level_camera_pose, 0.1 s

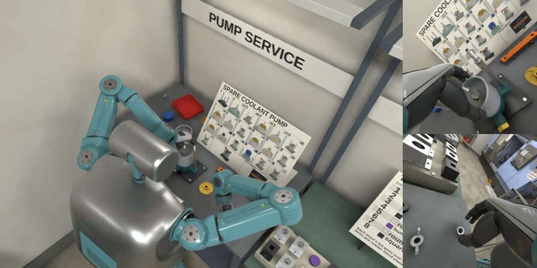R 136 1200 534, 0 100 0, 14 0 -99, 40, tips 15 19 124, 24 74 125, 6 74 125. L -50 1119 861, -1 100 0, -69 -1 -72, 86, tips 15 2 124, 24 -98 125, 6 -99 125. Base. Camera 1240, 2 76 65, 100 -3 0
R534800383500600500514500401040t500500500i500500500m500500500 L488780465499600500431499428086t500500500i500500500m500500500 B500500500

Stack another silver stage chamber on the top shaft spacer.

R534800383500600500514500401039 L488778465499600500430499429089t500502500i500497500m500497500
